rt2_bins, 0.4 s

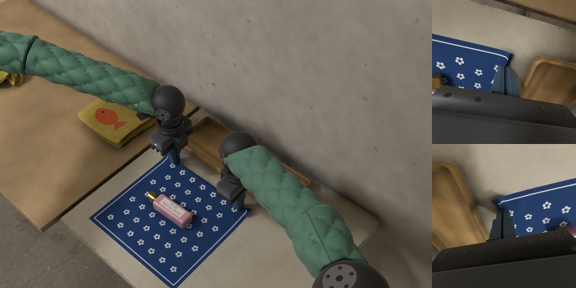R 773 -56 21, 2 0 -100, -100 -1 -2, 2. L 772 171 20, 2 -1 -100, 100 1 2, 2. Camera 148 -572 1156, 48 46 -75, 68 -74 -1

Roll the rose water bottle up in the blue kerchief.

0 88 129 181 128 97 128 255 89 127 181 129 98 129 255
